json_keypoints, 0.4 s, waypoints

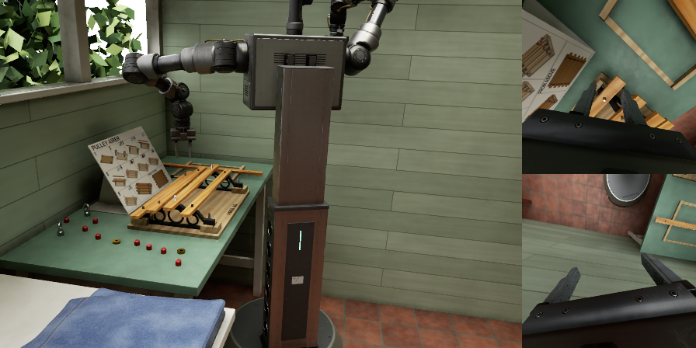R 426 -315 565, 0 0 -100, 0 100 0, 110. L 359 413 135, 2 0 -100, 5 -100 0, 45. Base. Camera -1571 470 642, 93 -21 -30, -21 -98 3
{"right": {"points": [425.1, -314.4, 684.8, 425.6, -379.6, 565.0, 425.6, -249.6, 564.7]}, "left": {"points": [355.7, 413.3, 255.1, 360.4, 380.4, 135.2, 356.9, 445.5, 135.0]}, "base": [0.0, 0.0, 0.000]}

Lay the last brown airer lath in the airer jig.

{"right": {"points": [428.3, -317.5, 683.0, 428.4, -382.4, 562.9, 428.4, -252.4, 563.0]}, "left": {"points": [358.9, 411.1, 255.0, 362.8, 378.7, 135.1, 359.8, 443.3, 135.0]}, "base": [13.7, -0.3, -0.042]}
